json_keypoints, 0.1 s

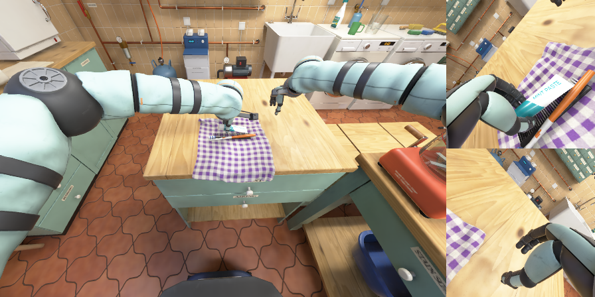R 719 -241 893, 3 0 -100, 100 0 3, 44, tips 12 11 105, 18 68 106, 4 68 105. L 642 -46 864, 0 0 -100, -100 2 0, 20, tips 12 -22 104, 18 -56 105, 3 -55 105. Base. Head -3 34. Camera 222 -6 1242, 64 -4 -77, -5 -100 1
{"right": {"points": [715.7, -241.7, 1012.8, 687.2, -241.2, 891.9, 751.3, -241.0, 893.8], "thumb": [12.3, 11.0, 104.7], "index": [17.9, 67.7, 105.7], "middle": [3.6, 67.6, 105.4]}, "left": {"points": [641.5, -46.7, 984.4, 621.8, -46.0, 864.3, 662.0, -46.6, 864.4], "thumb": [12.1, -22.4, 104.2], "index": [17.6, -55.8, 105.3], "middle": [3.4, -54.6, 105.3]}, "base": [0.0, 0.0, 0.000], "head": [-0.052, 0.600]}

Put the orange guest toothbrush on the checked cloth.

{"right": {"points": [715.7, -241.8, 1012.8, 687.0, -241.4, 891.9, 751.4, -241.2, 893.7], "thumb": [12.4, 10.8, 104.7], "index": [17.9, 67.9, 105.7], "middle": [3.6, 67.7, 105.3]}, "left": {"points": [642.0, -46.7, 981.7, 629.5, -46.5, 861.6, 655.0, -45.8, 861.7], "thumb": [13.5, -33.3, 101.3], "index": [16.9, -48.8, 103.3], "middle": [3.7, -51.3, 104.4]}, "base": [0.1, 0.1, 0.000], "head": [-0.052, 0.602]}
